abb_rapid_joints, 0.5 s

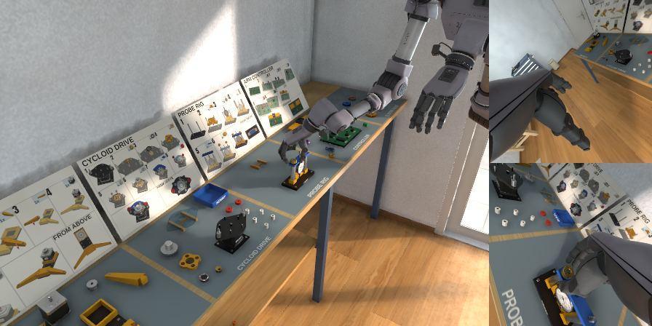R joints 8 5 75 -22 -57 49, 513 -378 118, -1 0 -100, 75 -66 0, 38, tips 15 20 125, 23 73 125, 5 73 125, -11 40 66, -27 38 59. L joints 26 -15 124 164 111 171, 509 96 453, 0 0 -100, -100 0 0, 96, tips 15 12 123, 26 -105 124, 5 -106 125, -16 -106 122, -40 -102 103. Torso joints 801. Base. Camera 1461 536 911, -52 -67 -52, -78 63 -3
T_ROB_R: MoveAbsJ [8.5,5.3,75.2,-22.1,-57.2,49.3], vmax, fine, tool0;
T_ROB_R: g_MoveTo 37.9;
T_ROB_R: Set_thumb [15.3,20.2,124.7];
T_ROB_R: Set_index [22.8,72.8,124.9];
T_ROB_R: Set_middle [5.0,73.4,124.9];
T_ROB_R: Set_ring [-11.3,40.1,65.7];
T_ROB_R: Set_little [-27.1,37.8,59.4];
T_ROB_L: MoveAbsJ [25.7,-14.9,123.6,164.0,111.1,171.1], vmax, fine, tool0;
T_ROB_L: g_MoveTo 96.0;
T_ROB_L: Set_thumb [15.0,12.0,123.1];
T_ROB_L: Set_index [25.9,-105.4,124.4];
T_ROB_L: Set_middle [5.0,-106.2,125.3];
T_ROB_L: Set_ring [-16.1,-106.3,121.7];
T_ROB_L: Set_little [-39.7,-102.0,103.2];
Set_torso [801.2];
Set_base [0.0,0.0,0.0];

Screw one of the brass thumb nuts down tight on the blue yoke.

T_ROB_R: MoveAbsJ [6.7,7.5,78.3,-13.7,-53.4,36.5], vmax, fine, tool0;
T_ROB_R: g_MoveTo 30.3;
T_ROB_R: Set_thumb [15.3,26.2,124.7];
T_ROB_R: Set_index [22.8,69.8,125.9];
T_ROB_R: Set_middle [5.0,69.4,125.9];
T_ROB_R: Set_ring [-11.5,40.1,65.8];
T_ROB_R: Set_little [-27.1,37.8,58.8];
T_ROB_L: MoveAbsJ [25.6,-15.0,123.7,163.8,111.1,171.0], vmax, fine, tool0;
Set_base [-0.1,-0.2,0.0];
